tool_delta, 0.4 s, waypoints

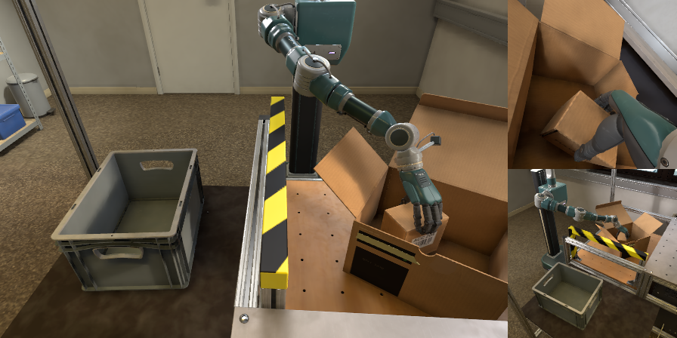R 421 589 596, 1 100 0, 35 0 -94, 85, tips 15 -7 124, 20 93 126, 4 92 125, -12 92 122, -28 91 109. Camera 1238, -2 58 82, 100 3 0

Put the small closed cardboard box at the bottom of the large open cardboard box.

R500500511500500501485t498528503i500486501m501487499r500494500l500500500
